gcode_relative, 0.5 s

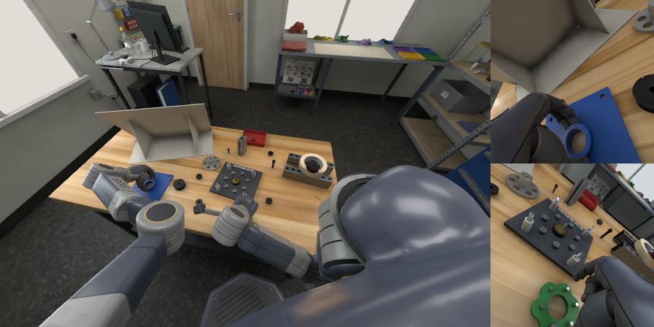R 327 -150 847, 0 0 -100, 68 -74 0, 57, tips 15 -2 125, 15 95 126, 6 43 74, -10 40 66, -21 39 60. L 661 124 822, 0 0 -100, -88 47 0, 45, tips 15 -15 124, 24 -74 125, 6 -75 125, -10 -43 56, -22 -42 51. Base. Head -30 50. Camera 101 -39 1437, 56 -32 -76, -50 -87 0

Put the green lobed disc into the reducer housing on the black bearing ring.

T1 G91 G1 X0.4 Y0.3 Z-19.5 A0.0 B0.0 C0.0 S46.0
T1 M100 (thumb) 0.2 4.9 0.1
T1 M100 (index) 0.1 -5.8 0.1
T2 G91 G1 X0.0 Y0.0 Z0.0 A0.0 B0.0 C0.0 S29.9
